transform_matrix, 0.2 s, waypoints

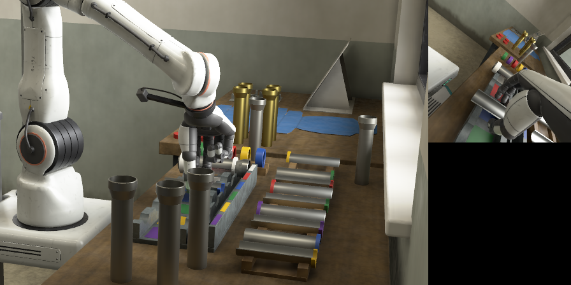R 388 49 48, -1 0 -100, -1 100 0, 56, tips 21 28 177, 34 105 178, 9 105 178, -14 58 91, -30 55 84. Camera 750 -1450 495, -20 95 -23, 97 22 5
matrix: -1.000 -0.005 -0.006 0.388 -0.005 1.000 0.004 0.049 0.006 0.004 -1.000 0.048; gripper: 0.056; thumb: 0.021 0.028 0.177; index: 0.034 0.105 0.178; middle: 0.009 0.105 0.178; ring: -0.014 0.058 0.091; little: -0.030 0.055 0.084

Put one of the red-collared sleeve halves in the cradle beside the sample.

matrix: -1.000 -0.003 -0.005 0.388 -0.003 1.000 -0.006 0.051 0.005 -0.006 -1.000 0.078; gripper: 0.057; thumb: 0.021 0.027 0.177; middle: 0.009 0.106 0.178; ring: -0.014 0.057 0.094
